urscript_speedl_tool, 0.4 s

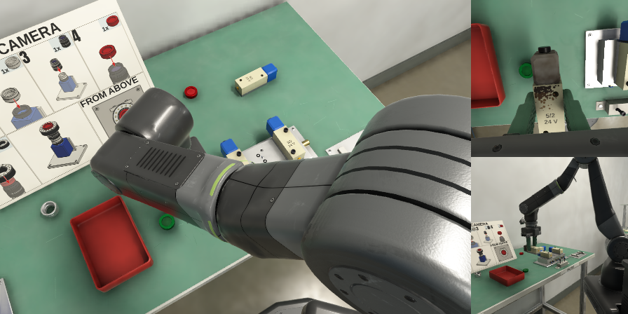R -103 643 275, 0 100 1, 86 -1 50, 32. Base. Camera 1594, -1 88 47, 100 1 0

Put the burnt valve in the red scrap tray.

speedl(in_tool([-0.031, -0.254, 0.006, 0.01, 0.00, -0.02]), a=5)
rq_move(255)
set_base([0.000, 0.000, 0.000])
